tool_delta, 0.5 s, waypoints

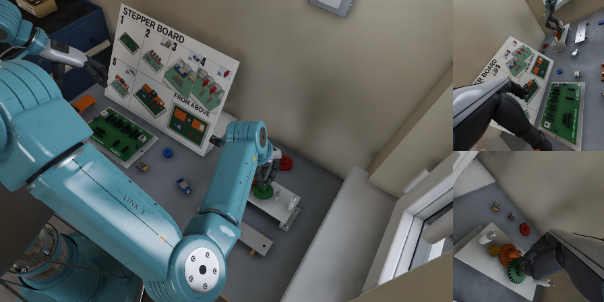R 145 689 405, 5 96 -29, 69 18 70, 0, tips 14 37 124, 20 42 123, 4 52 127. L -346 606 626, 0 100 0, -95 0 -31, 96, tips 15 12 123, 21 -106 124, 4 -106 125. Base. Camera 786, 6 81 58, 100 -7 0

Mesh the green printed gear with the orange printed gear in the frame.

R501500504500500500500t502518493i499494497m501489494 L500500500 B500500500
